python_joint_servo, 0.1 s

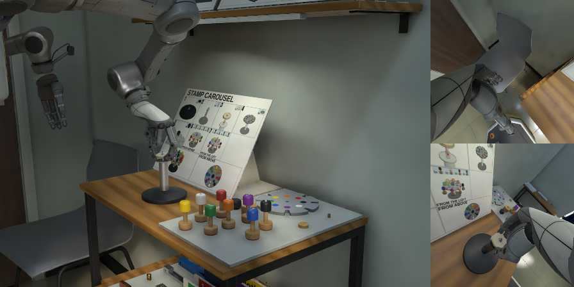R joints 90 8 -102 73 -101 94 -25, 538 43 926, 0 0 -100, 34 -94 0, 30, tips 15 29 134, 26 76 136, 7 74 135, -11 47 60. L joints -4 67 4 130 -120 99 -64, 390 373 1002, 9 -49 -86, -20 -86 47, 104, tips 9 10 133, 25 -112 135, 6 -113 135, -11 -113 131. Torso joints 827. Base. Camera -110 -1051 1238, 59 78 -22, 79 -61 -1
right.servo_j([1.575, 0.138, -1.784, 1.268, -1.759, 1.647, -0.442])
right.gripper.move(0.030)
right.move_thumb(0.015, 0.029, 0.134)
right.move_index(0.026, 0.076, 0.136)
right.move_middle(0.007, 0.074, 0.135)
right.move_ring(-0.011, 0.047, 0.060)
left.servo_j([-0.067, 1.175, 0.078, 2.269, -2.091, 1.735, -1.123])
left.gripper.move(0.104)
left.move_thumb(0.009, 0.010, 0.133)
left.move_index(0.025, -0.112, 0.135)
left.move_middle(0.006, -0.113, 0.135)
left.move_ring(-0.011, -0.113, 0.131)
torso.move(0.827)
base.move(0.000, 0.000, 0.000)

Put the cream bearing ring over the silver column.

right.servo_j([1.573, 0.137, -1.785, 1.266, -1.760, 1.645, -0.442])
right.gripper.move(0.015)
right.move_thumb(0.015, 0.038, 0.132)
right.move_index(0.025, 0.070, 0.134)
right.move_middle(0.007, 0.070, 0.134)
right.move_ring(-0.011, 0.046, 0.061)
